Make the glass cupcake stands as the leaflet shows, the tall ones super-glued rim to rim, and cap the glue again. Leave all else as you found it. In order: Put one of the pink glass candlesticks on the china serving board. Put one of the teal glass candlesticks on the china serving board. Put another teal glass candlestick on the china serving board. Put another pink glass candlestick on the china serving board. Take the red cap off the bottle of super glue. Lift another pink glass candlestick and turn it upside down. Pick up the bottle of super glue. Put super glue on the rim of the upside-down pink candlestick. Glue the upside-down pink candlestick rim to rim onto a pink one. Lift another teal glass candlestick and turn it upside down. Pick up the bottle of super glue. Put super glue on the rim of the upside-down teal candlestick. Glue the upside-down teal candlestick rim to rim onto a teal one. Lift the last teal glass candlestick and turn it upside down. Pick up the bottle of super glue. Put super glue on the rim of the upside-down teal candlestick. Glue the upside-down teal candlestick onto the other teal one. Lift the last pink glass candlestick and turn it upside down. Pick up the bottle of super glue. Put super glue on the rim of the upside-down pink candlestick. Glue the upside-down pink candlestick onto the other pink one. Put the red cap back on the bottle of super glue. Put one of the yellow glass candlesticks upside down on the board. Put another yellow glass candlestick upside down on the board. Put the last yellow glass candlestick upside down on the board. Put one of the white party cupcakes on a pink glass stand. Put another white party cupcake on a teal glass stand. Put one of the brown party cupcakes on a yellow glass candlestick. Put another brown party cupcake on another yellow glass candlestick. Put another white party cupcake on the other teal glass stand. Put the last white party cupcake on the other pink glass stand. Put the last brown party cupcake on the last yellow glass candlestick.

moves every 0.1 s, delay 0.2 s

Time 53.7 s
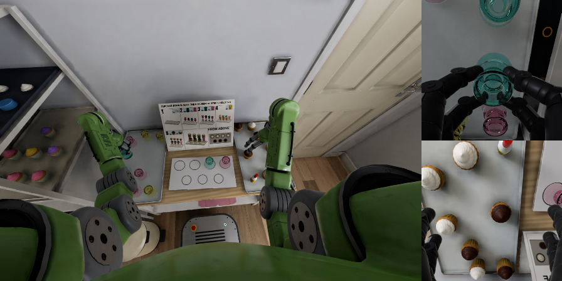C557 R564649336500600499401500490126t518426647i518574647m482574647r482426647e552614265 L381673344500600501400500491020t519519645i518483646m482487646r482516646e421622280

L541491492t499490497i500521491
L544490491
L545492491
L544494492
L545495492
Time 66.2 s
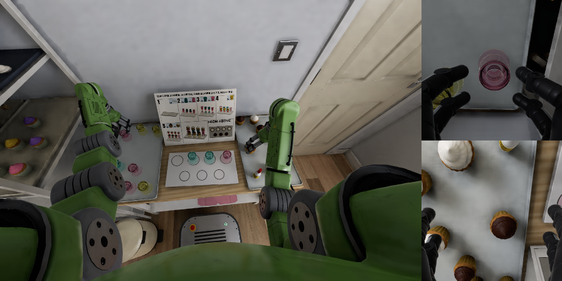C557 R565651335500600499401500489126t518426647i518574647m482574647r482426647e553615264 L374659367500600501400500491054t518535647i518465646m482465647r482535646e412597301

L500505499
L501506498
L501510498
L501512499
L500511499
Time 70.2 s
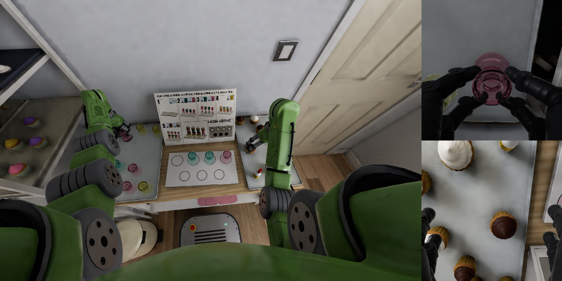C557 R565651335500600499401500489126t518426647i518574647m482574647r482426647e553615264 L373668367500600501400500491024t519521646i518481646m482488646r482513646e411596301

hold
R501498499 L501496498i500513495r500490496
R501492499e500492501 L501489498e500490501
R501483499e500483501 L501481499e500480501
R501475499e500476502 L501473498e500476501
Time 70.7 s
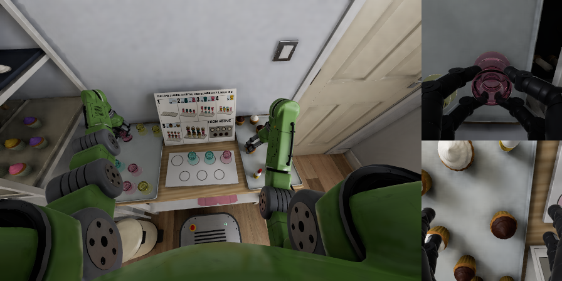C557 R565650335500600499401500489126t518426647i518574647m482574647r482426647e553614264 L373667367500600501400500491024t519521646i518481646m482488646r482512645e412595301

R501472498e500474502 L502471497t499491497i500515494m500513494r500488495e500478500
R501474498e500476502 L501472498t499489496i500517493m500515493r500486494e500476501
R500478499e500478502 L501476498t499488496i500519493m500516493r500484493e500476501
R501482500e500481502 L502480498e500476501
R501487499e500487502 L502487498t500488496e500478502
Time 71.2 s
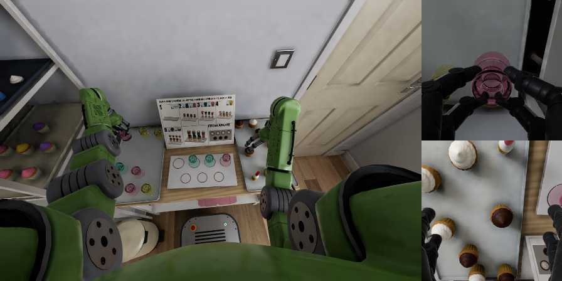C557 R565648341500600499401500489126t518426647i518574647m482574647r482426647e553611270 L373665375500600501400500491023t519520646i518481646m482489646r482512645e412594308

Li500520492
hold
L501497499
hold
hold
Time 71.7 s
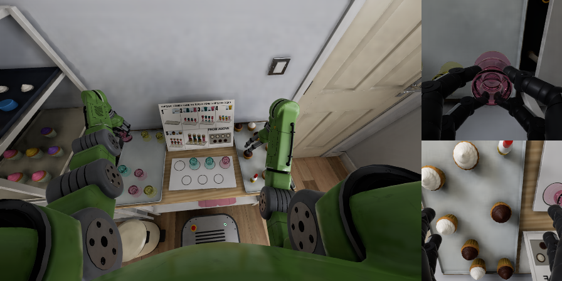C557 R565650335500600499401500490126t518426647i518574647m482574647r482426647e552614265 L373667369500600501400500492023t519520646i518481646m482490645r482511645e411595303

L505498495
L510498490
L518498482
L526496476
L533496471
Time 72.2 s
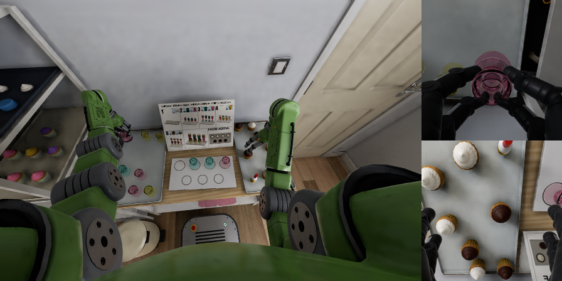C557 R565650335500600499401500490126t518426647i518574647m482574647r482426647e552614264 L375666367500600501400500492023t519520646i518481646m482490645r482511645e414604299

L537495468
L539496467
L539497467i501519492m501513494r501487494
L539497468
L540497468
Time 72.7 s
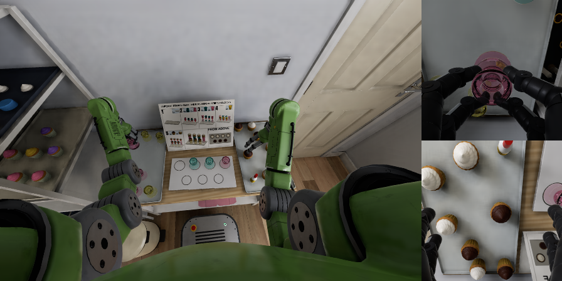C557 R565650335500600499401500490126t518426647i518574647m482574647r482426647e552614265 L393665352499600502400500492023t519520646i518481646m482490645r482511645e427622283

L542499471
L544501474
L546502479
L548503485
L550505488
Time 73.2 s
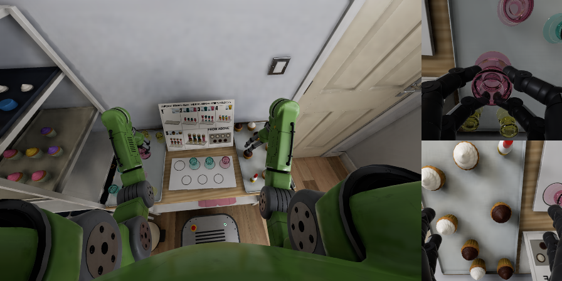C557 R564650336500600499401500490126t518426647i518574647m482574647r482426647e552614265 L414664337499600502400500492022t519519645i518481646m482491645r482510645e439629268

L550507489
L549507490
L547507491t499489496i501519492m501512494r501488494
L542508493i501520492m501512494r501488494
L535510494i501520492m501512495r501488495
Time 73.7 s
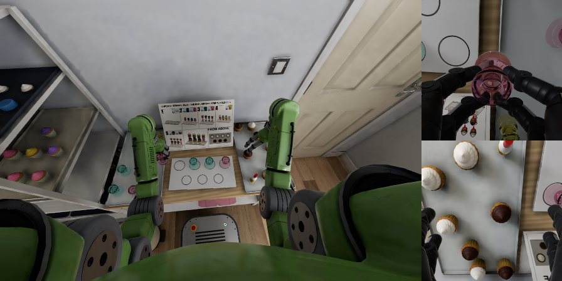C557 R564650336500600499401500490126t518426647i518574647m482574647r482426647e551614265 L440667332499600501400499492022t519519645i518481646m482491645r482510645e448632260

L526513497i501520492m501512495r501488495
L517515499i501520492m501512495r501488495
L509514500i501520492m501512495r501488495
L503511500i501520492m501512495r501488495
L500507499i501520492m501511495r501488495
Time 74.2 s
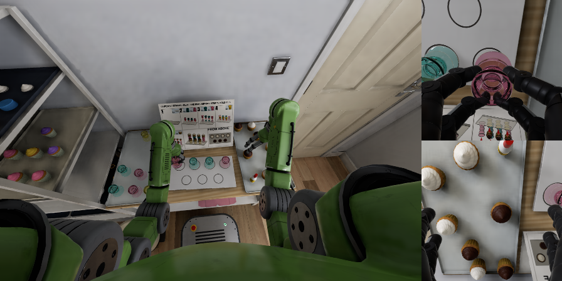C557 R564650336500600499401500490126t518426647i518574647m482574647r482426647e551614265 L454674330500600501400500492022t519519645i518481646m482491645r482510645e451637258

L500504499i501520492m501511495r501488495
Li501520492m501511495r501488495
Li501520492m502511495r502488495
Li502520492m502511495r502488495
Li502520492m502511495r502488495
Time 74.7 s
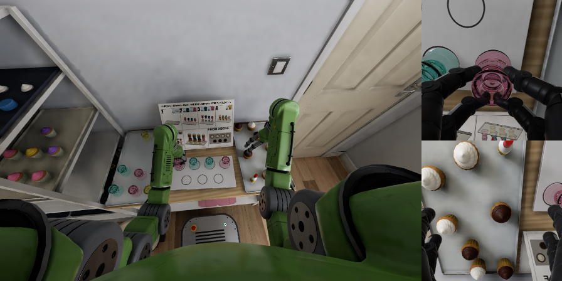C557 R564650336500600499401500490126t518426647i518574647m482574647r482426647e551614265 L455677330500600501400500492022t519519645i518481646m482491645r482510645e451638257

Li502520492m502511495r502488495
Li502520492m502511495r502488495
L499500499i502520492m502511495r502488495
Li502520492m502511495r502488495
Li502520492m502511495r502488495
Li502520492m502511495r502488496
Li502520492m502511495r502488496
Li502520492m502511495r502488496
L499500499i502520492m502511495r502488495
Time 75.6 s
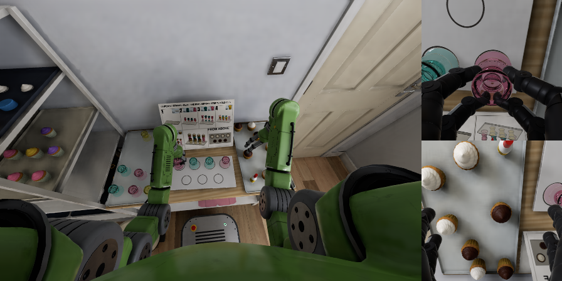C557 R564650336500600499401500490126t518426647i518574647m482574647r482426647e551614265 L455678330500600501400500492022t519519645i518481646m482491645r482510645e451638257

L499501500501500499500i502520492m502511495r502489495
L499502500502500498500i502520492m502511495r502489495
L498503501503500498500i502520492m502511495r502489495
L498505500503500498500i502520491m502511495r502489495
L499504500503500498500i502520491m502511495r502489495
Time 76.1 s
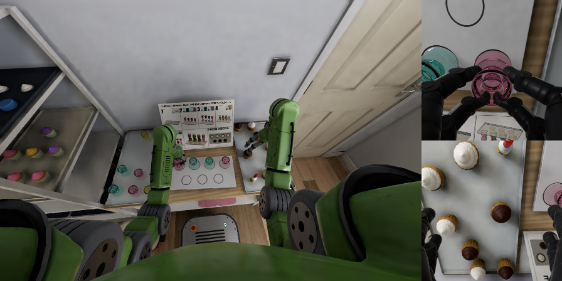C557 R564650336500600499401500490126t518426647i518574647m482574647r482426647e551614265 L454679331502600502400502492022t519519645i518481646m482491646r482510645e450639256

L500503500i502520491m502511495r502489495
L500503500i502520491m502511495r502489495
L500502500i502520491m502511495r502489495
L500502499i502520491m502511495r502489495
L500503499i502520491m502511495r502489495
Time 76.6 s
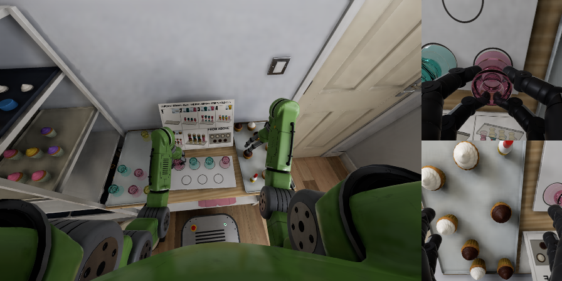C557 R564650336500600499401500490126t518426647i518574647m482574647r482426647e551614265 L454681331504600505400504492022t519519645i518481646m482491646r482510645e450640255

L500503499i502520491m502511495r502489495
L500502499t499489496i502520491m502511495r502489495
L500499499i502520492m502511495r502489495
Li502520492m502511495r502489495
Li502521491m502511495r502489495
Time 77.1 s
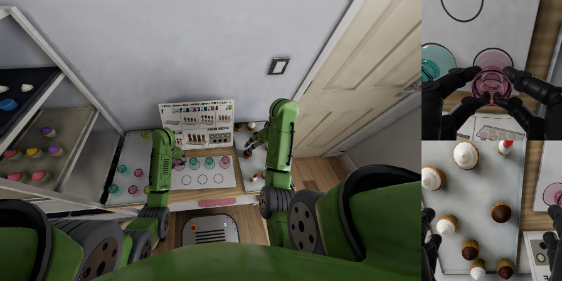C557 R564650336500600500401500490126t518426647i518574647m482574647r482426647e551614265 L454682332504600506400504492022t519519645i518481645m482491645r482510645e450640255

Li502521491m502511495r502489495
Li502521491m502511495r502489495
Li502521491m502511495r502489495
Lt499494498i501512496m501506498r501494498
Lt500499500i500501500m500501500r500499500
Lt500501500i500499500m500499500r500501500
Lt500502500i500498500m500499500r500502500
Lt500502500i500498500m500498500r500502500
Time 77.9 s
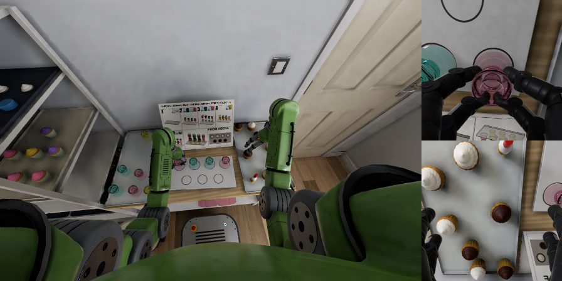C557 R564650336500600499401500490126t518426647i518574647m482574647r482426647e551614265 L454682332504600505400504492025t519521646i518480646m482490646r482511645e450640255

Lt500502500i500498500m500497500r500503500
Lt500509500i500491500m500486500r500514501
Lt500514501i500484500m500474499r500521501
Li500486501m500477500r500519501
Lt500506500i500493500m500487500
Lt500501500i500499500r500506500
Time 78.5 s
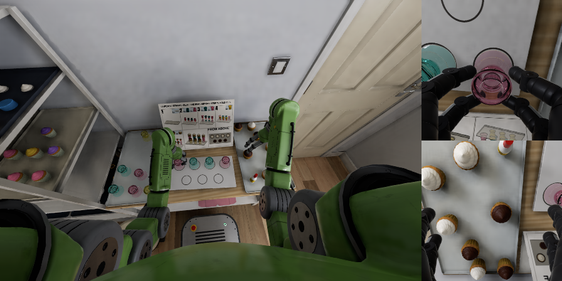C557 R564650336500600499401500490126t518426647i518574647m482574647r482426647e551614265 L454682332504600505400504492048t519532646i518468646m482473646r482526646e450640255

Li500501500
hold
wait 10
R500497499 L500498499
R500491499e500492501 L500492499e500492500
R500483499e500484501 L500483499e500483500
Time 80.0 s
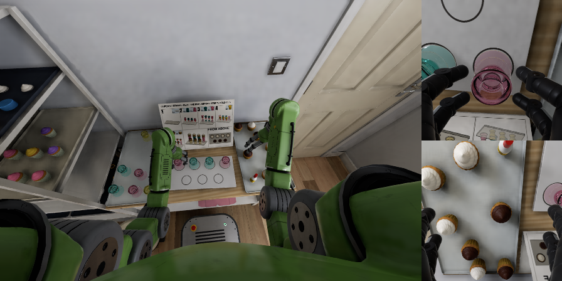C557 R564650336500600499401500490126t518426647i518574647m482574647r482426647e551614265 L454682332504600505400504492054t519535646i518465646m482465646r482535646e450640255

R500476499e500477501 L499476499e500478501
R500473499e500475501 L499473498e500478501
R500474499e500475501 L500474499e500478501
R500479499e500479500 L500479499e500478501
R500487499e500487500 L500487499e500482499
